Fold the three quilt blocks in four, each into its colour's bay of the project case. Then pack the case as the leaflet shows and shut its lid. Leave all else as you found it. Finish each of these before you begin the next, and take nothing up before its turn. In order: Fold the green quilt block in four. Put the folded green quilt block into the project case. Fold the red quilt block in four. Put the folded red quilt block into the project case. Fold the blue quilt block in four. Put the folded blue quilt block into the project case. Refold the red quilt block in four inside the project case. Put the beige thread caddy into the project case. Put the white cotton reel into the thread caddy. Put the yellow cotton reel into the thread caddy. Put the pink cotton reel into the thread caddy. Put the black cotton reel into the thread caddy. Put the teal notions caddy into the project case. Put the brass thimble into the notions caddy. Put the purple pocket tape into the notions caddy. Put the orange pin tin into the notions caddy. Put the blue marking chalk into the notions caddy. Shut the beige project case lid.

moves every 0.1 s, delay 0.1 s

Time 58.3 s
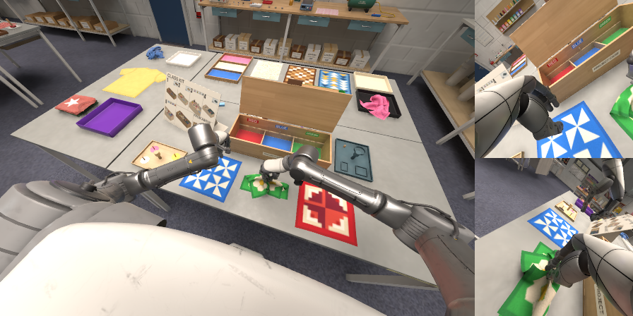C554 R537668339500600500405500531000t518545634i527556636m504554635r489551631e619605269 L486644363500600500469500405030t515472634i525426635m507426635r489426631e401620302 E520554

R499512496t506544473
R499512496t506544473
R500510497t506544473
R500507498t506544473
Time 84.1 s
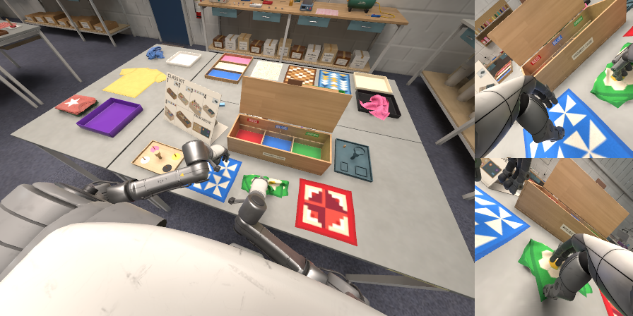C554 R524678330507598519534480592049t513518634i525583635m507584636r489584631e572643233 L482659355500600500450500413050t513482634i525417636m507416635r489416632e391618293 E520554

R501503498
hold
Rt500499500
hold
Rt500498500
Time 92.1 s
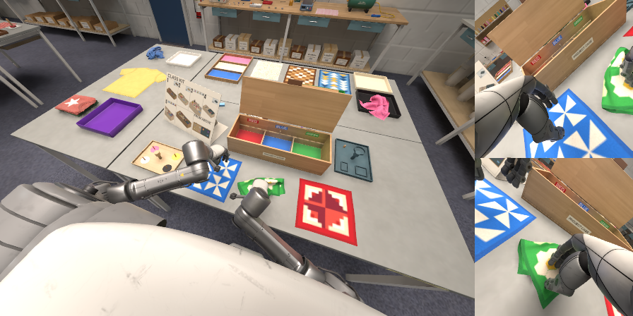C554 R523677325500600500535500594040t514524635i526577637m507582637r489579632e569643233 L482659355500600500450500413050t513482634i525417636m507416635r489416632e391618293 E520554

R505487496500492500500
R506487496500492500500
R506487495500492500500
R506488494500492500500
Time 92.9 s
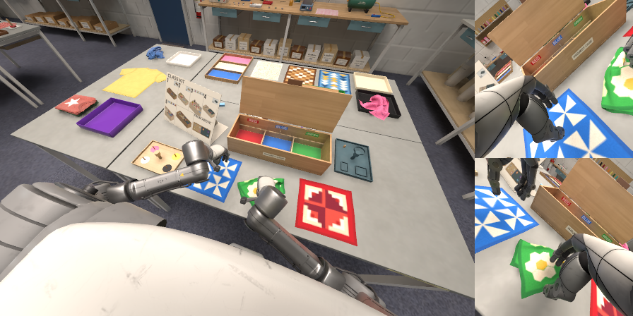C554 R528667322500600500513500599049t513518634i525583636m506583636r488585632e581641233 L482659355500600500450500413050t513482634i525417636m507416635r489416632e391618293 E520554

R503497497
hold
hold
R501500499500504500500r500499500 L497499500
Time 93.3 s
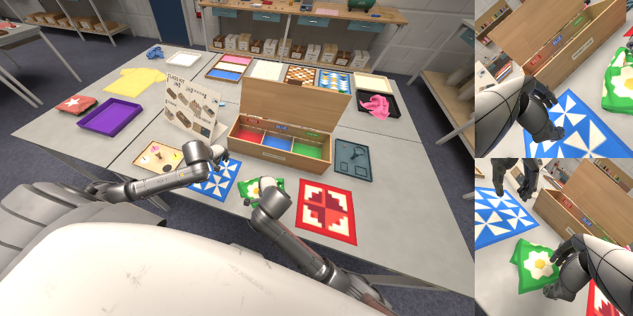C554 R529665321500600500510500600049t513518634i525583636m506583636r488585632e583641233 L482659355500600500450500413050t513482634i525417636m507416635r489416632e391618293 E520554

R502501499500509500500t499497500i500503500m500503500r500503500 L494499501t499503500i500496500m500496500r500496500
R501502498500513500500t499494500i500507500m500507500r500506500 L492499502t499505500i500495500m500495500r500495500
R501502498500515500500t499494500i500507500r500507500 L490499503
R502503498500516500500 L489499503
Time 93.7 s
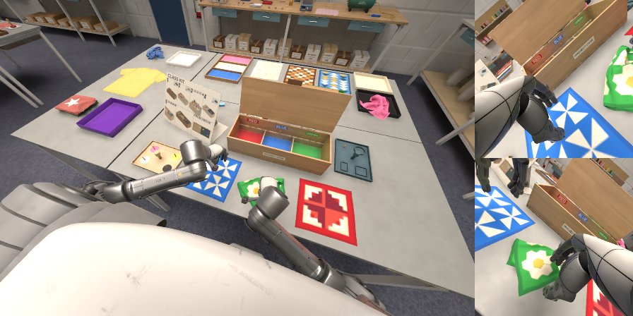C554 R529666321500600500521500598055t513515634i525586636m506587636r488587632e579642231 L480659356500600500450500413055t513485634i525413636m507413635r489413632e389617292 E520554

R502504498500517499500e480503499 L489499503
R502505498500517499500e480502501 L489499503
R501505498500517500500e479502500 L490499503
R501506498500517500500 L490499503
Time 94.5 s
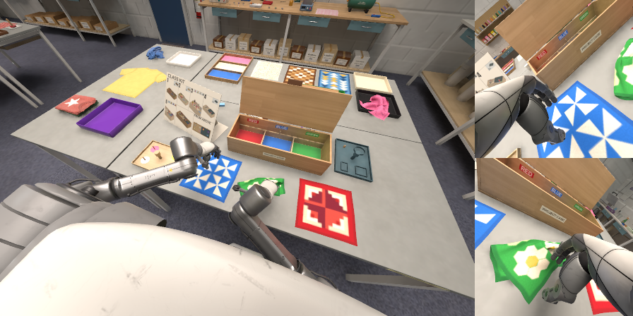C554 R531670320500600499566500575063t512512634i525591636m506590636r488592632e560644230 L471659360500600500450500413059t512487634i525412636m507412635r489411632e383611291 E520554

R500508498501517499500e489499508 L492499502
R500508498501517499500e494498512 L493499502
R500509499500516499500e496497514 L493499502
R500508499500513499500e496497512 L494499501
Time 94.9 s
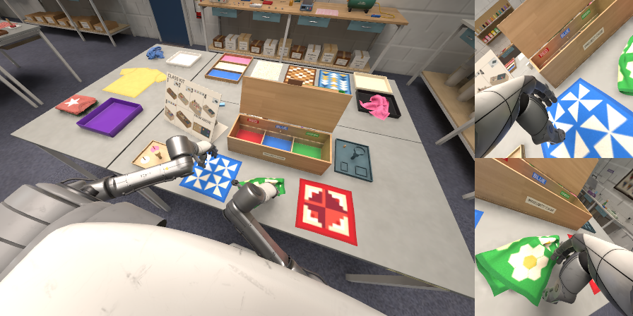C554 R531674320501600500583499556063t512512634i525591636m506590636r488592632e555643232 L467659361500600500450500413059t512487634i525412636m507412635r489411632e380609290 E520554

R501505499500510499500e496498509 L496499500
R501502499e498499505
Re499500503
L500499499
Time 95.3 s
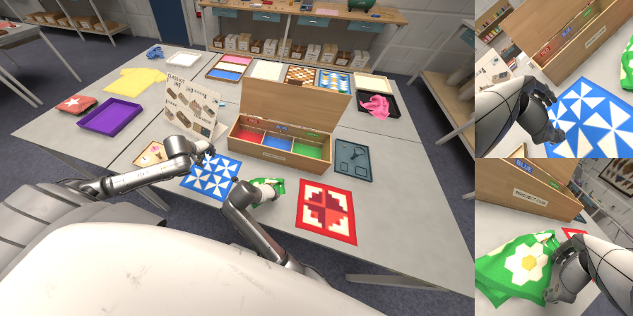C554 R531677320502600500590498543063t512512634i525591636m506590636r488592632e554643236 L465659362500600500450500413059t512487634i525412636m507412635r489411632e379608290 E520554

hold
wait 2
R501501499e503499503
R501503499e507499504
R501505499e508499505
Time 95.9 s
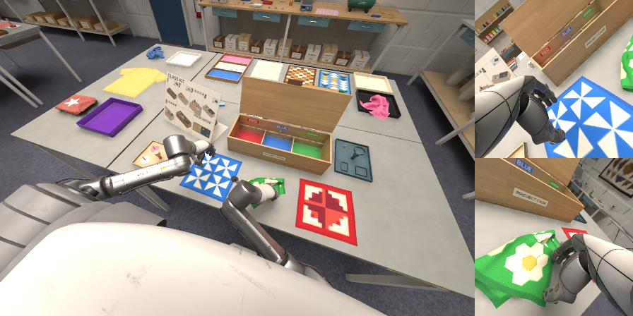C554 R531677320502600500590498544063t512512634i525591636m506590636r488592632e554643236 L465659362500600500450500413059t512487634i525412636m507412635r489411632e379608290 E520554

R500506499e507500505
R500506499e504500503
R500506499e501500501
R500505499
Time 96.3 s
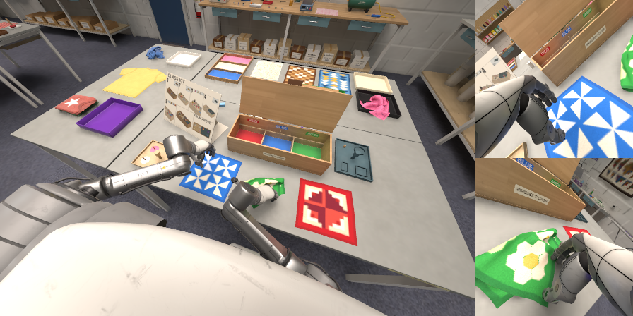C554 R531680320502600500590498544063t512512634i525591636m506590636r488592632e557642238 L465659362500600500450500413059t512487634i525412636m507412635r489411632e379608290 E520554

R501503498
R501503498t500499500
L501499499
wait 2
Rt501504501i500497500m500496500r500497500
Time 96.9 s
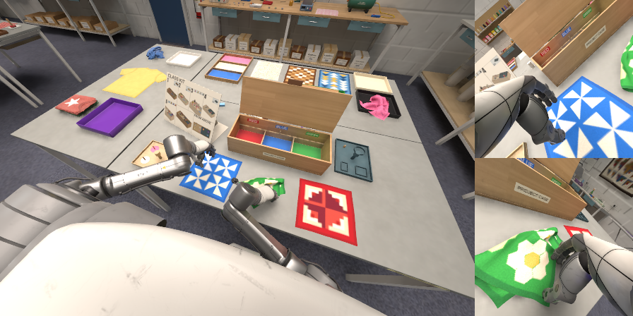C554 R531681320502600500590498544063t512512634i525591636m506590636r488592632e557643238 L465659362500600500450500413059t512487634i525412636m507412635r489411632e379608290 E520554

Rt501505501i500494500m500495500r500493500
Rt501505500i500491500m500495500r500495500
Ri500495500m500494500r500495500
Ri500495500r500495500
Rt501504500i500495500
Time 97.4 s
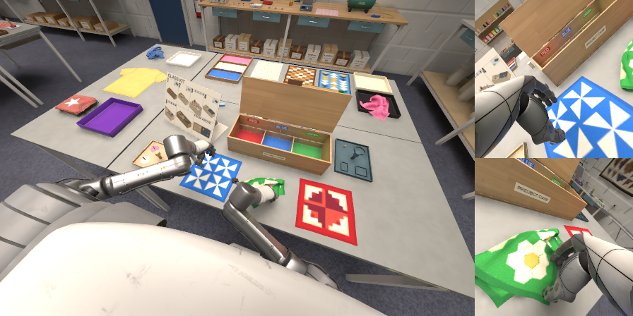C554 R531681320502600500590498544055t513514634i525586636m506584636r488585632e557643238 L465659362500600500450500413059t512487634i525412636m507412635r489411632e379608290 E520554

Rt501505500
hold
Rt501505500
Rt500507499i500495499m500497499r500499500
Rt502523496i499486497m500492498r500495500
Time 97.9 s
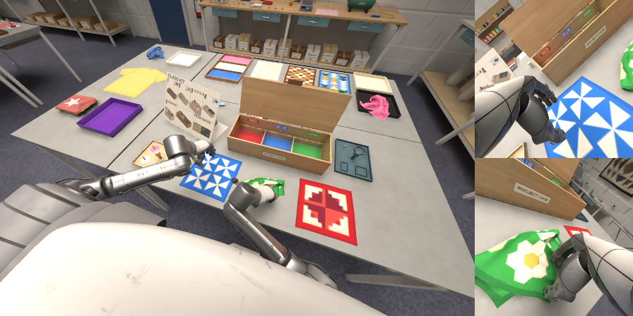C554 R531680320502600500590498544049t513516634i525583636m506581636r488581632e557643238 L465659362500600500450500413059t512487634i525412636m507412635r489411632e379608290 E520554

Rt503535491i498479495m500489497r500494500
Rt502526494i499485497m500491498r500493500
Rt499507499i500494500m500494500r500492500
Rt498498502i500498501r500492500
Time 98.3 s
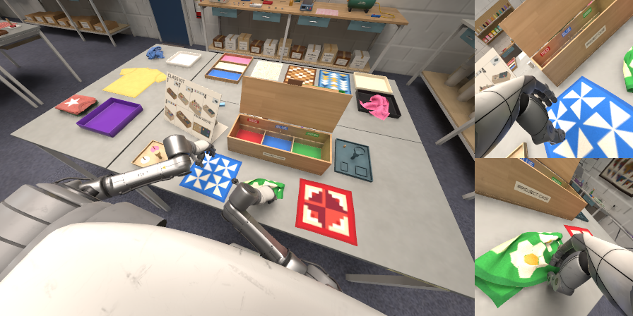C554 R531681320502600500590498544011t518542629i524567632m506571633r488575632e557643237 L465659362500600500450500413059t512487634i525412636m507412635r489411632e379608290 E520554

Rt498496502r500493500
Rt498496502i500499501m500498501r500495500
Rt499496501r500496500
Rt499495501i501500501
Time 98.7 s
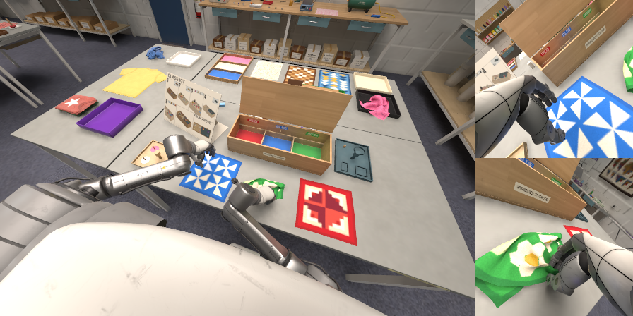C554 R531681320502600500590498544013t517538632i524566634m506568634r488566632e557643238 L465659362500600500450500413059t512487634i525412636m507412635r489411632e379608290 E520554

Rt499496501m500499500r500498500
Ri501501501r500500499
R500502499t499496502i500503501m500502501r500504500
Rt499495502i500505501m500504501r500507500
Rr500507500
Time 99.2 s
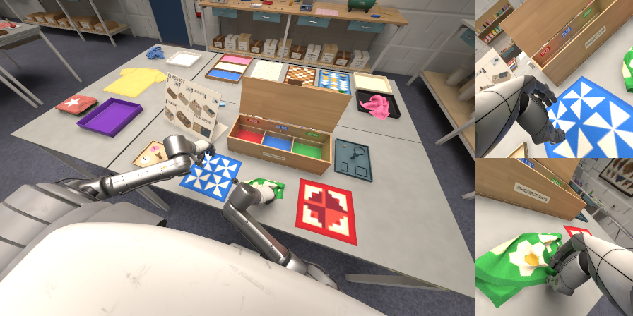C554 R531681320502600500590498544015t516536633i524566635m506567635r488566631e557643238 L465659362500600500450500413059t512487634i525412636m507412635r489411632e379608290 E520554

Rt499494502i501505501
Rt499493502m500501500
Rt499492502i501504501
Rt498491502
Rt498490501
Rt498490501
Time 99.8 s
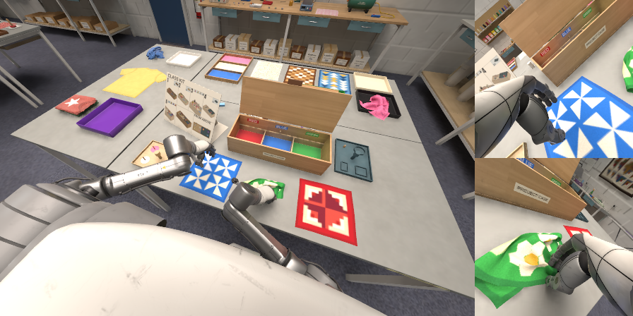C554 R531681320502600500590498544020t516535634i525571635m506571636r488571631e557643238 L465659362500600500450500413059t512487634i525412636m507412635r489411632e379608290 E520554

Rt498490501i500502500
Rt498491501
Rt499493501i500501500m500499499
Rt500501501i500496500m500495500r500496500
R500502498t500502501r500495500
Rt500503501i500495500m500495500r500495500
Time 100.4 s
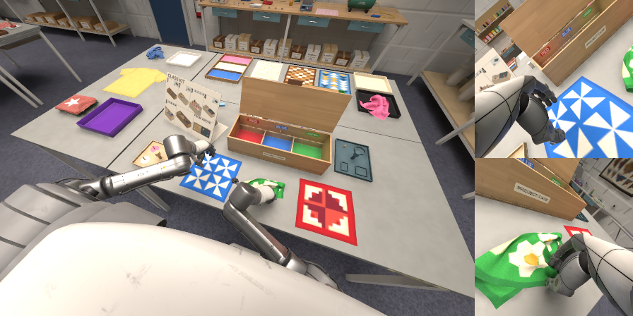C554 R531681320502600500590498544023t515531634i525571635m506569635r488570631e557643238 L465659362500600500450500413059t512487634i525412636m507412635r489411632e379608290 E520554

R500501499t501504500i500495500m500494500r500495500
R501501499t501505500i500495500m500495500r500495500
R501501499501501500500t501505500i500495500m500495500r500495500
Rt501505500i500495500m500494500r500495500
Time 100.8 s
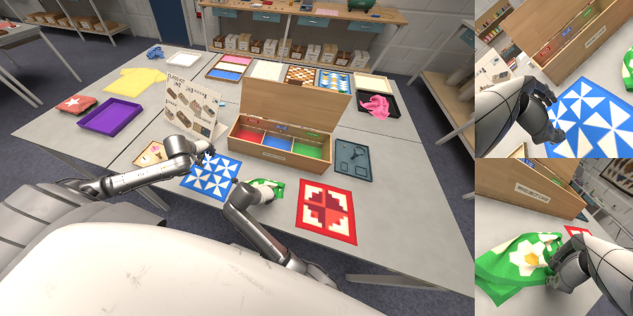C554 R531680320502600500590498544012t516535635i525564635m506562636r488563631e557643238 L465659362500600500450500413059t512487634i525412636m507412635r489411632e379608290 E520554

Rt501506500i500494500m500494500r500495500
Rt501506500i500494500m500494500r500495500
Rt501507500i499494500m500494500r500495500
Rt501507499i499494499r500495500
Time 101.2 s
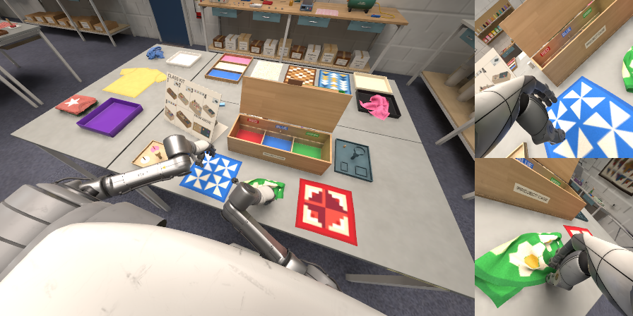C554 R531680320501600501590498543001t517540635i525558636m506555636r488557631e557643238 L465659362500600500450500413059t512487634i525412636m507412635r489411632e379608290 E520554

Rt501506498i499496498m500497498r500496500
Rt502514496i498492497m500495497
Rt502520493i498489496m499493496
Rt503523492i497487496m499491496
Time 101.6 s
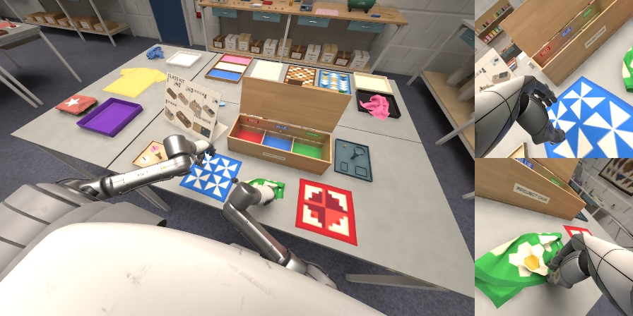C554 R531680320502600501590498543000t517540635i525556636m507554637r488552631e557643238 L465659362500600500450500413059t512487634i525412636m507412635r489411632e379608290 E520554

Rt503523492
Rt503523492
Rt503523492
Rt503523492
Rt503523492
R501499499500499500500t503523492
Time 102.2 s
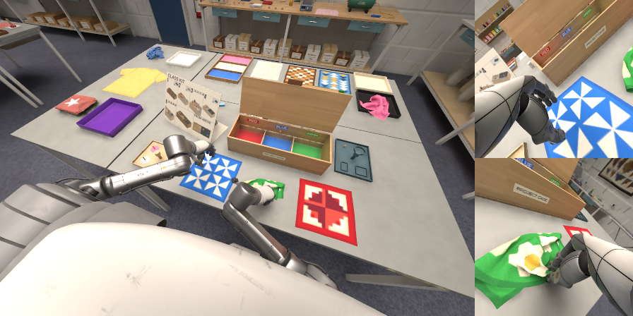C554 R531680320502600501590498543000t517540636i525554635m507554637r488551631e557643238 L465659362500600500450500413059t512487634i525412636m507412635r489411632e379608290 E520554

R502496499500498500500t503523492
R502491499500497500500t503524492
R502487498499497500500t503523492
R503485498499497501500t503523492
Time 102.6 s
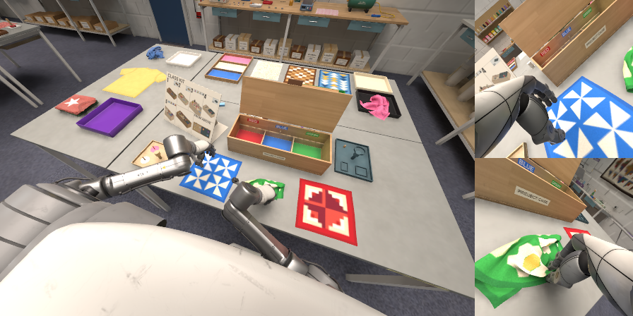C554 R531678320502600500589498546000t517540636i525554635m507554637r488551631e558643237 L465659362500600500450500413059t512487634i525412636m507412635r489411632e379608290 E520554

R503486499500497501500t503524492
R502486500500497501500t503524492e507499505
R502486500500496500500t503524492
R502488499500497500500t503524492
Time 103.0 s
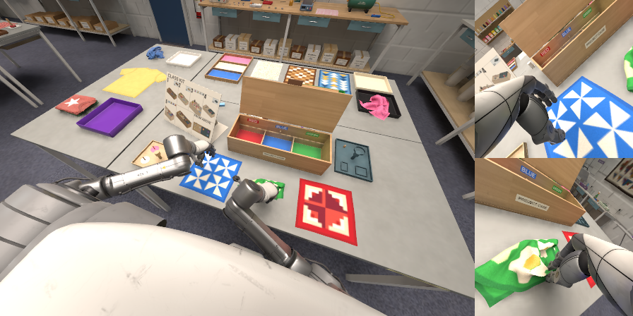C554 R532672320500600500587500550000t517540636i525554636m507554637r488551631e560642238 L465659362500600500450500413059t512487634i525412636m507412635r489411632e379608290 E520554

R502491499500498500500t503524491
Rt503524491m499491495
R501498499t503524491
Rt503524491
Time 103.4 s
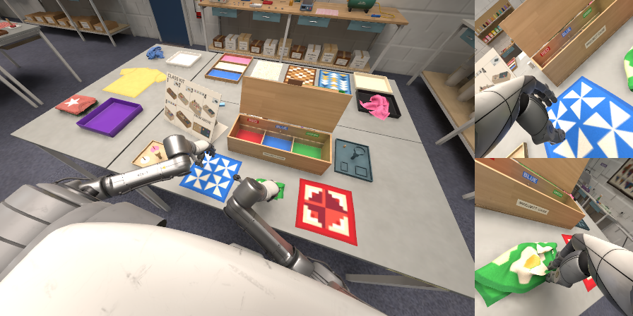C554 R532669320500600500585500552000t517540636i525554636m507554637r488551631e562642239 L465659362500600500450500413059t512487634i525412636m507412635r489411632e379608290 E520554

Rt503524492
Rt503524492
Rt503524492
Rt503524491
Rt503524491
Rt503524491
Rt503524491
Rt503524491
R501497499500496501500t503524491 L501499498500501500500
R502494501500492501500t503524492 L501499496500503500500
R503492502500488500500t503524492 L502499495500504500500
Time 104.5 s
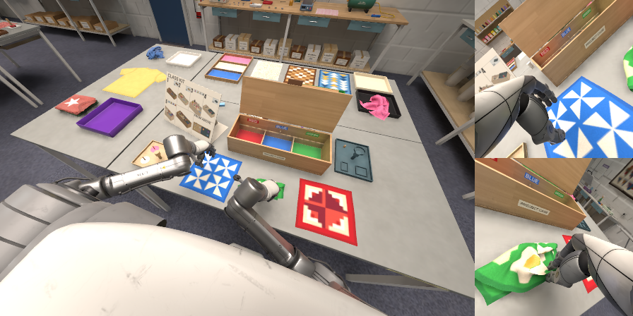C554 R533668320500600500583500555000t517540636i525554636m507554637r488551631e562642239 L465659361500600500449500414059t512487634i525412636m507412635r489411632e379607290 E520554

R503490504500485500500t503524492 L502499494500505500500
R503489505500483500500t503524491 L503499493500505500500
R503489505500483500500t503524491 L503499493500505500500
R504490505500483500500t503524491e525495507 L504499493500505500500
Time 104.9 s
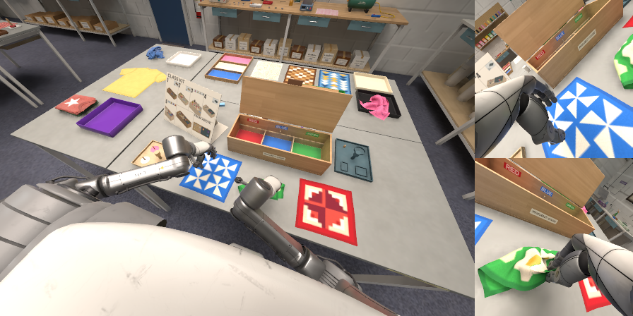C554 R533664323501600499569500573000t517540636i525554636m507555637r488551631e569641240 L466659359500600500443500418059t512487634i525412636m507412635r489411632e377606290 E520554

R504491506500483501500t503524491e527494507 L504499493500506500500
R504492506500483501500t503524491 L504499493500506500500
R504492506500482501500t503524491 L504499493500505500500
R504493506500482501500t503524492 L505498492500505500500
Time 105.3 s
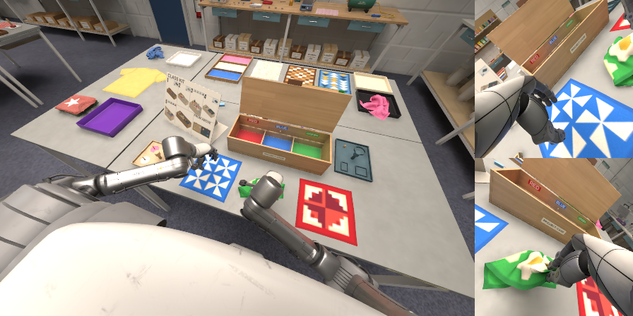C554 R535661325501600499548501588000t517540636i525554636m507554637r488551631e580639243 L467659357500600500436500423059t512487634i525412636m507412635r489411632e376604291 E520554

R504494507501483500500t503524492 L505498492500505500500
R504496507501483500500t503524492 L505499492500506500500
R504497508500483501500t503524491e526488507 L505500492500506500500
R505498508500483501500t503524491e527487508 L506499492500506500500
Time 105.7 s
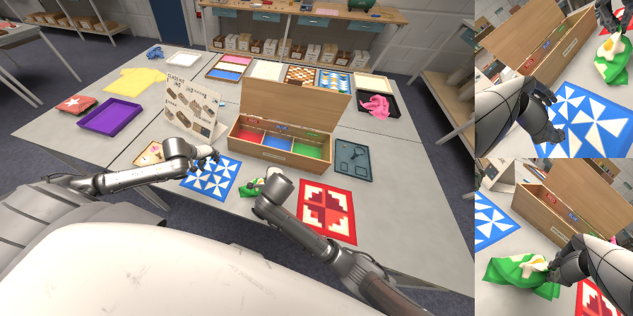C554 R536659329501600500523500597000t517540636i525554636m507554637r488551631e589636245 L469659354500600500430500428059t512487634i525412636m507412635r489411632e375602292 E520554

R505499508500483501500t503524491 L506499492500506500500
R505500509500483501500t503524491 L507500492500507500500
R504498510501483501500t503524491 L507501491500507500500
R504499511500483501500t503524492 L507502491500507500500
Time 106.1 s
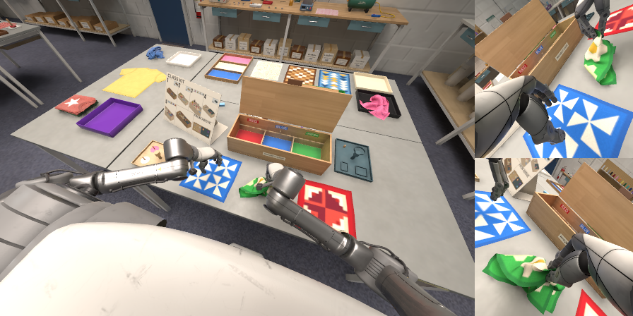C554 R537659333501600499498501600000t517540636i525554636m507554637r488551631e600630249 L471659351500600500424500436059t512487634i525412636m507412635r489411632e375601293 E520554

R504499512500483501500t503524492 L507502490500507499500
R504500512500483500500t503524492 L508502490500507499500
R504500512501482501500t503524491 L508503490500507500500
R504500512500482501500t503524491 L509503490500507500500
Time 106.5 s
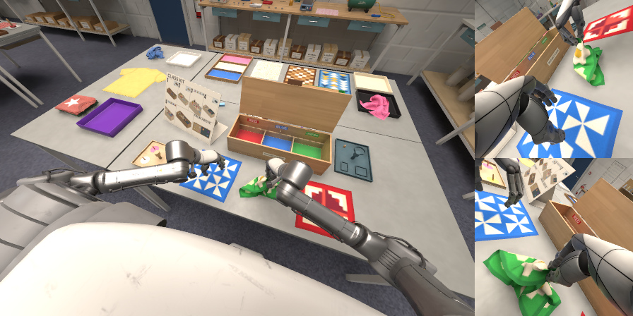C554 R538659339501600500472501596000t517540636i525554636m507554637r488551631e608624253 L474661347500600500417500444059t512487634i525412636m507412635r489411632e375600294 E520554

R504500513500483501500t503524491e518478518 L509503490500507500500
R503501513500483501500t503524491 L509504490499507500500
R504501513500483501500t503524491 L510504490500506500500
R503500512500485501500t503524491 L509503491500505500500
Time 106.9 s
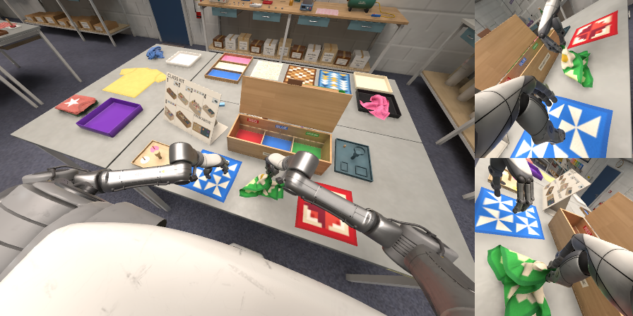C554 R539659344501600500448501585000t517540636i525554636m507554637r488551631e615615260 L478662343500600500412500453059t512487634i525412636m507412635r489411632e376600296 E520554

R504500509500489500500t503524492 L507502493500505500500
R502500505500493500500t503524492 L504501495
Rt503524492 L502500497
Rt503524491 L501499498
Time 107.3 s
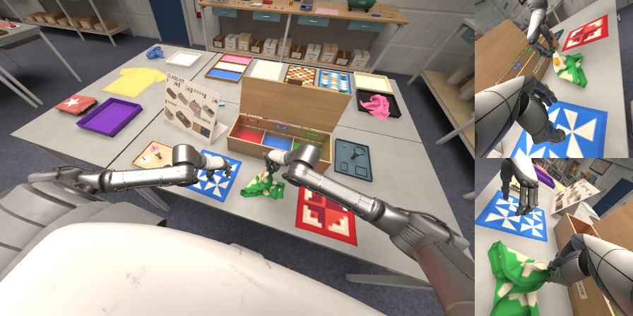C554 R540660348501600500436501577000t517540636i525554636m507554637r488551631e618608266 L480664341500600500409500458059t512487634i525412636m507412635r489411632e377601297 E520554

Rt503524491
R501499499t503524491
Rt503524491
Rt503524491
Rt503524492
Rt503524492
Rt503524492
Rt503524491
Rt503524491
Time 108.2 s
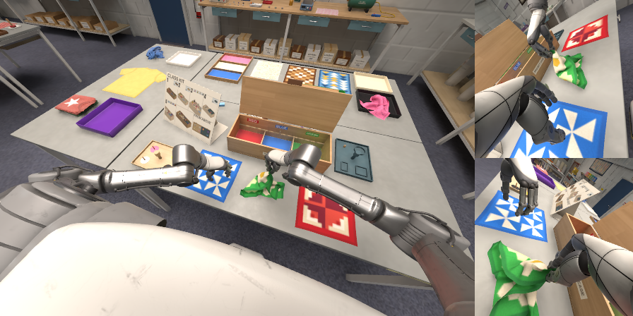C554 R540660348501600500436501577000t517540636i525554636m507554637r488551631e618608266 L481664341500600500409500458059t512487634i525412636m507412635r489411632e377601297 E520554

Rt503524491 L503499498500499500500t501496500i500503500m500503500r500503500
Rt503524491 L508500496500496500500t501492500i500504500m500502500
Rt503524491 L514500494500493500500t500498500i500501500r500501500
Rt503524491 L519500493500489500500t500498500i500501500m500501500r500501500
Rt503524492 L521500493500487500500t500501500m500502500
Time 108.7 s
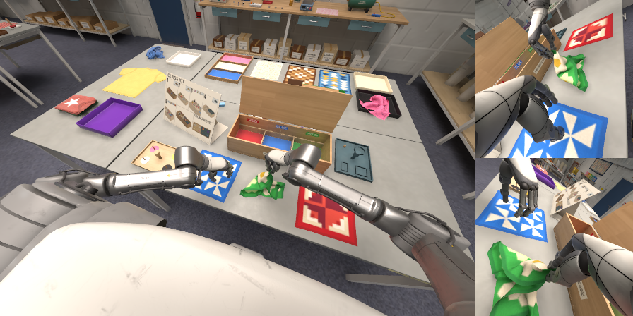C554 R540660348501600500436501577000t517540636i525554636m507554637r488551631e618608266 L484664340500600499412500453051t513482634i525415636m507413635r489414632e380606295 E520554

Rt503524492 L521501492501487500500
Rt503524492 L520502492501488501500e526528489
Rt503524491 L519503492500488501500e527525490
Rt503524491 L518504493500487500500e528525488
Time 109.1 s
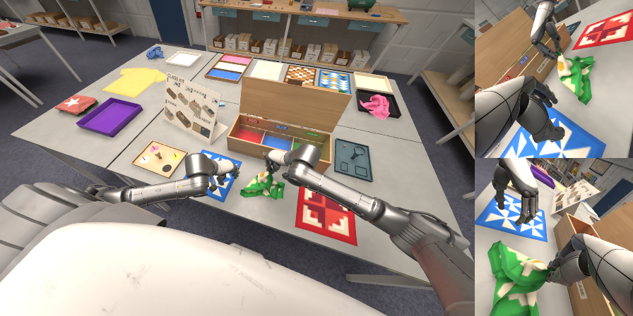C554 R540660348501600500436501577000t517540636i525554636m507554637r488551631e618608266 L492665337500600500422500437051t513482634i525415636m507415635r489414632e390619290 E520554

Rt503524491 L517504493501487500500
Rt503524491 L517504493501487500500
Rt503524491 L517505493501488501500
Rt503524491 L516506493500488501500
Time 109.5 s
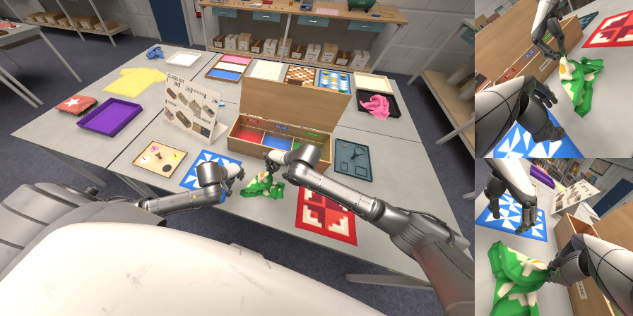C554 R540660348501600500436501577000t517540636i525554636m507554637r488551631e618608266 L500667335501600500436500423051t513483634i525415636m507415635r489414632e402629284 E520554

Rt503524492 L515507493500487500500
Rt503524492 L515510494500486500500
Rt503524492 L514513494501486500500
Rt503524491 L511515494501488500500
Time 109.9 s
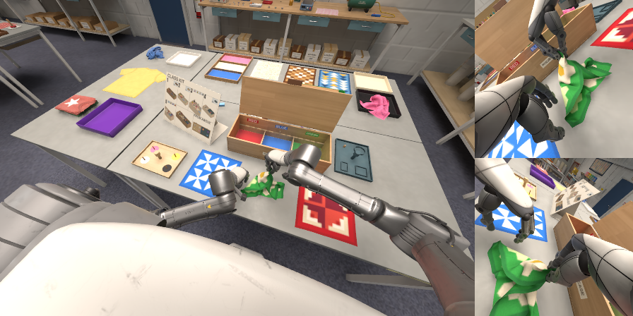C554 R540660348501600500436501577000t517540636i525554636m507554637r488551631e618608266 L506670332500600499453499412051t513483634i525415636m507415635r489414632e414637277 E520554

Rt503524491 L506517496501491501500
Rt503524491 L502516498500495501500
Rt503524491 L500513499500498500500
Rt503524491 L499509500
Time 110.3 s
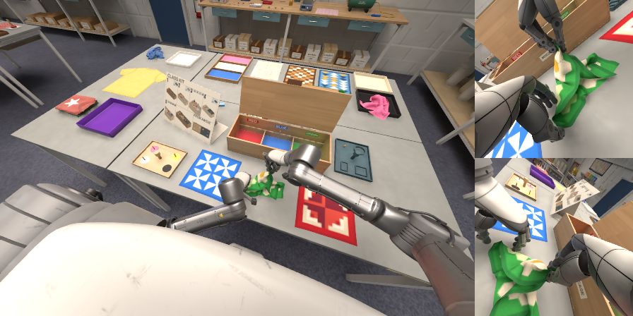C554 R540660348500600500436501577000t517540636i525554636m507554637r488551631e618608266 L509677331500600500465500406051t513483634i525415636m507415635r489414632e421641270 E520554

Rt503524491
Rt503524492 L500501499
Rt503524492
Rt503524492
